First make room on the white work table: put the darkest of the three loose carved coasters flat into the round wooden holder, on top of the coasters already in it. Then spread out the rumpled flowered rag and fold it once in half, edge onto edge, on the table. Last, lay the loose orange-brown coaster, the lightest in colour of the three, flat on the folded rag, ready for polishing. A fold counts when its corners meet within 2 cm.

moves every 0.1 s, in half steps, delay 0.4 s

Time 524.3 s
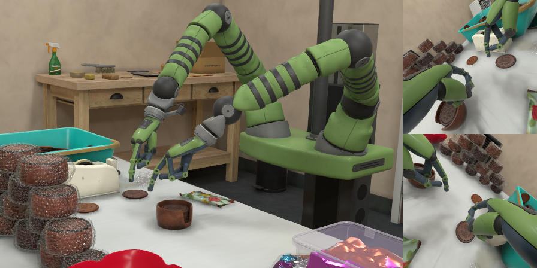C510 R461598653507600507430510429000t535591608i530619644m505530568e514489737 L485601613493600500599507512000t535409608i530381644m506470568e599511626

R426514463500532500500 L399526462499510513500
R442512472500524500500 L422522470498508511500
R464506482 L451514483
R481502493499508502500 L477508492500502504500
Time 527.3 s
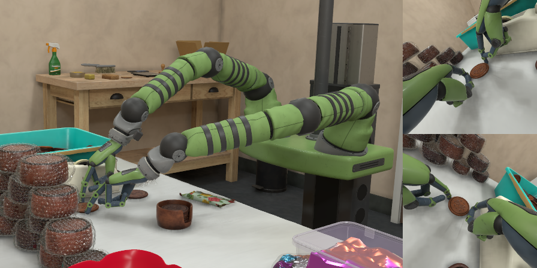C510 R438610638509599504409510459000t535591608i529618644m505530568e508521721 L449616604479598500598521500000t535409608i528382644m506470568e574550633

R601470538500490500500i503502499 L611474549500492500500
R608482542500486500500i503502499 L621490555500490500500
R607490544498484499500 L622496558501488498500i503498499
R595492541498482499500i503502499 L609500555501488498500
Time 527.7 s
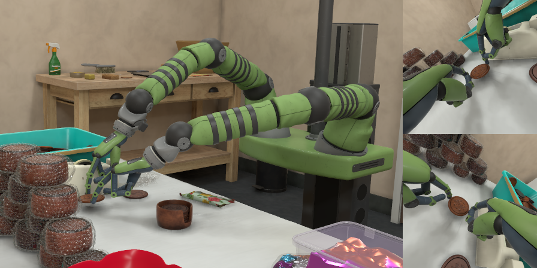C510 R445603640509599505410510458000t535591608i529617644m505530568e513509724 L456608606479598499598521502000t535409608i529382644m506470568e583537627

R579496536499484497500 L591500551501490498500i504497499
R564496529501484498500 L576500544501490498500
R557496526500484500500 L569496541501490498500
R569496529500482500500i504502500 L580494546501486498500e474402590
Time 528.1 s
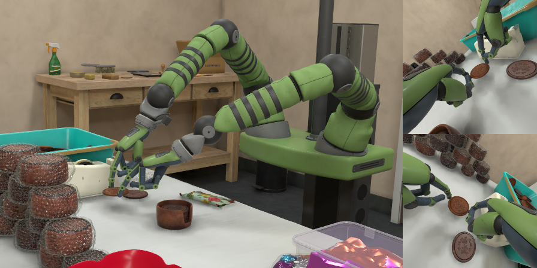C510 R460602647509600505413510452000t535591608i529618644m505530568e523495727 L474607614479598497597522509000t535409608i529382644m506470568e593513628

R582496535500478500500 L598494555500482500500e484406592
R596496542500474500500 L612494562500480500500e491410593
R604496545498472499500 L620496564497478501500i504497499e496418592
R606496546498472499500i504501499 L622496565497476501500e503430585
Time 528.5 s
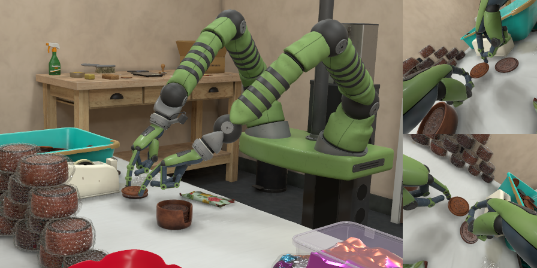C510 R471602652508599506417510445000t535591608i529620643m505530568e528488730 L488608621480598497596521517000t535409608i529381644m506470568e589493643

R606498546498472499500 L623496568498476499500e508438576
R607498544500472500500 L623496568498476499500i504497498
R607498544501472498500i504500500 L621498570498478499500i504497498
R603498544501472498500i503499500 L616500567497478498500
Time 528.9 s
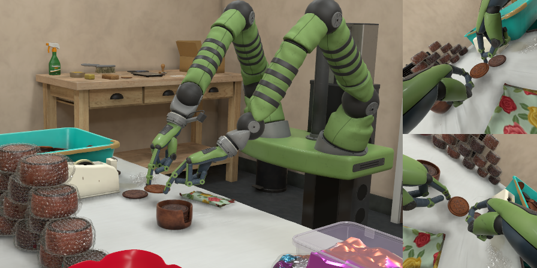C510 R484601658508599507424510436000t535591608i530620644m505530568e536480734 L505608629479598495594521528000t535409608i529381644m506470568e588479658

R597502540501472498500 L609502564497480498500
R577512532498478499500 L584514551498486496500
R553526522498484499500 L556526535499492497500
R529526511 L527528522
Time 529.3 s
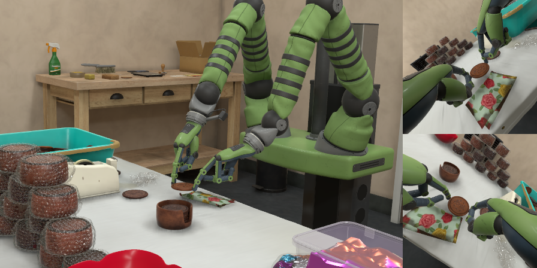C510 R502601666507599508434511425000t535591608i530619644m505530568e544474738 L526607640480598492588522542000t535409608i530381643m506470568e591471667

R514518504
L500508507498502499500i503498500
hold
hold
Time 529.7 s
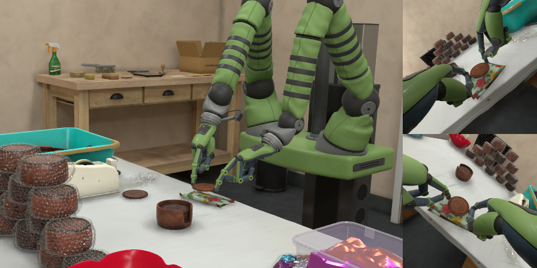C510 R509605669506599508440510421000t535591608i530619644m505530568e549473738 L536610645481598490585521548000t535409608i530380643m506470568e590470670

Li503497499
R504500500 L493500503i503496498
R504506500 L493506503
R504514500 L494516506i503496498
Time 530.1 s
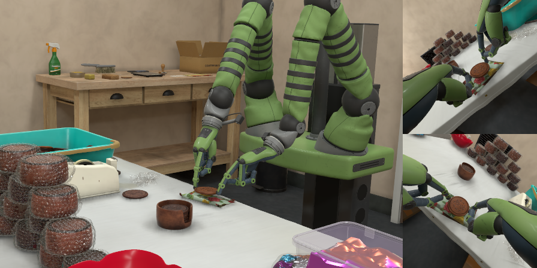C510 R510605669506599508440510421000t535591608i530619644m505530568e550473738 L537612645482598490585521548000t535409608i530381644m506470568e589471670

R504518500i502501500 L496520507i503498498
R505518503i502502500 L496520507
R507516504 L497516508i503500499
R508514505i502501499 L498516511i502500500
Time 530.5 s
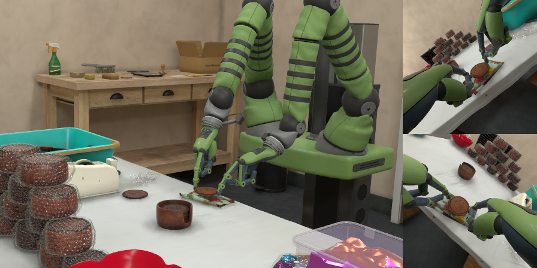C510 R510606669506599508440510421000t535591608i530619644m505530568e550474737 L537612645482598490585521549000t535409608i530379643m506470568e588471669

Ri503503499
Ri503502499
Ri502501499
Ri502498500
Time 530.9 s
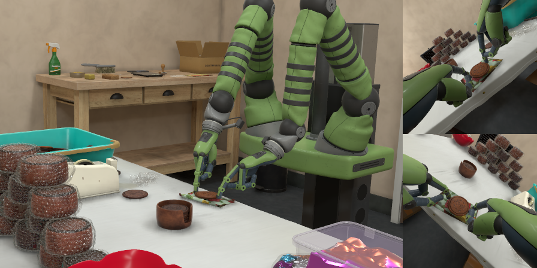C510 R510609670506599508440510421000t535591608i530620644m505530568e551475735 L537615646482598490585521548000t535409608i530380643m506470568e586474668

hold
hold
R500498504 L498498499
R496496507i502499500 L502496497
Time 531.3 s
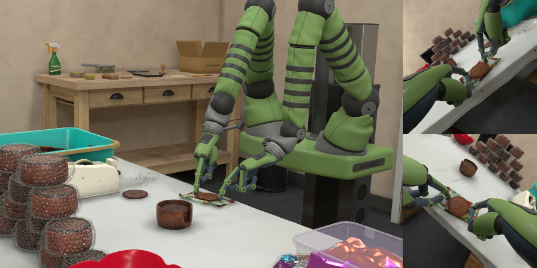C510 R510610670506599508440510421000t535591608i530620643m505530568e551476735 L537616646482598490585521548000t535409608i530382644m506470568e585474668

R492488509 L504490493
R491478511 L507480493
R490462512 L510462492i500499500
R487446513500498500500i499500500 L512446489501502498500i498501500
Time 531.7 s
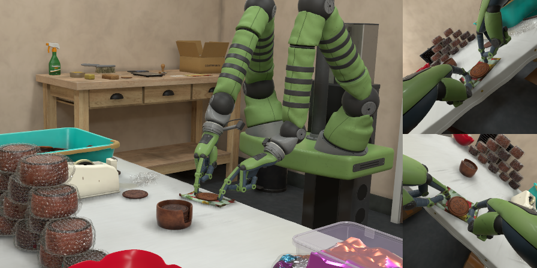C510 R510610670506599508440510420000t535591608i530619643m505530568e551475735 L537616646482598490585521548000t535409608i530381643m506470568e585474668

R479430522500496500500i498500500 L520426480503504495500i498501501
R469420535500494500500 L529412466506508490500
R459418545500492500500 L534402453509512482500
R455420552500492500500 L538402444511514479500
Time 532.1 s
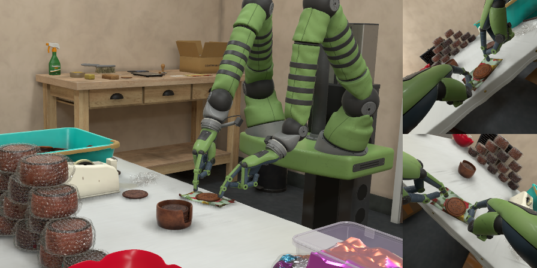C510 R509606672506599508441510420000t535591608i531619643m505530568e549472739 L539612644482598490586521547000t535409608i531380643m506470568e591470668

R459432550500492500500 L535414444509514478500
R466444542500492500500e444474581 L531430451506510483500
R479464529e460486555 L521454466503506488500
Re475494532
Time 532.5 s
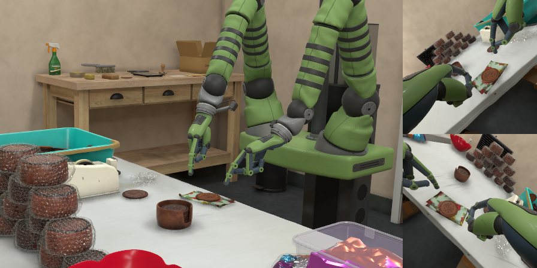C510 R503594677506599508444510418000t535591608i530619643m505530568e541464752 L543598639488599495589513543000t535409608i530381644m506470568e612461669

hold
hold
hold
hold
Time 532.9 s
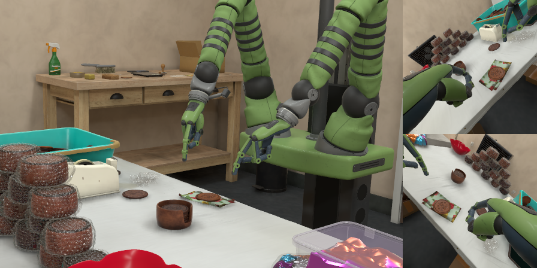C510 R499587683505599508447510416000t535591608i530619643m505530568e534461762 L548590632496600498592504539000t535409608i530381644m506470568e626460667

hold
hold
hold
hold
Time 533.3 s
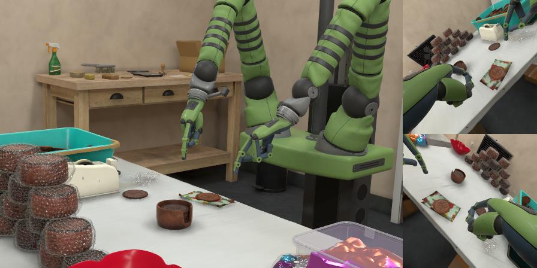C510 R499587683506599509447510416000t535591608i530619643m505530568e534461763 L548589632497600498592504539000t535409608i530381644m506470568e626460667

hold
hold
hold
hold
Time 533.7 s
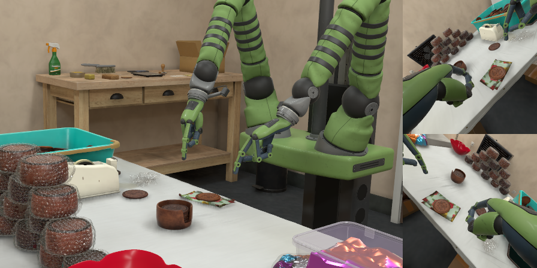C510 R499587683506599509447510416000t535591608i530619643m505530568e534461763 L548589632497600498592504539000t535409608i530381644m506470568e626460667

hold
hold
hold
hold
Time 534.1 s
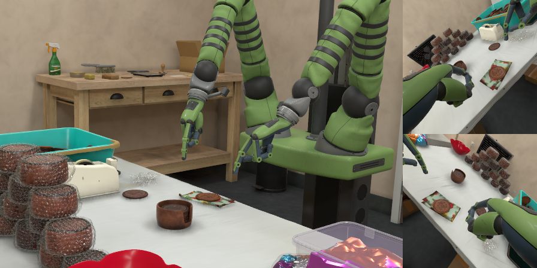C510 R499587683506599509447510416000t535591608i530619643m505530568e534461763 L548589632497600498592504539000t535409608i530381644m506470568e626460667

done
